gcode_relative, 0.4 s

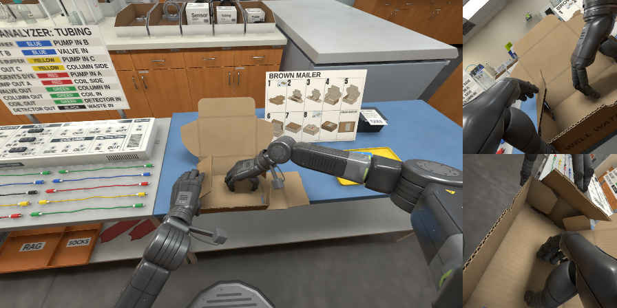R 445 -62 817, 1 1 -100, 10 99 1, 59, tips 14 8 124, 21 81 125, 4 82 125, -12 83 122, -27 86 109. L 392 81 883, 50 -5 -86, -86 9 -50, 96, tips 15 12 123, 21 -107 123, 4 -107 126, -13 -107 121, -28 -104 102. Base. Head -3 46. Camera 83 -4 1398, 67 -3 -74, -5 -100 0

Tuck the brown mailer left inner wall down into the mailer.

T1 G91 G1 X0.0 Y0.0 Z0.0 A0.0 B0.0 C0.0 S55.6
T2 G91 G1 X0.6 Y2.8 Z3.1 A0.0 B0.3 C3.3 S94.4
T2 M100 (thumb) -0.5 -2.3 0.5
T2 M100 (index) 0.7 4.8 1.0
T2 M100 (middle) 0.0 3.3 0.3
T2 M100 (ring) 0.1 2.8 0.1
T2 M100 (little) 0.0 2.0 1.0
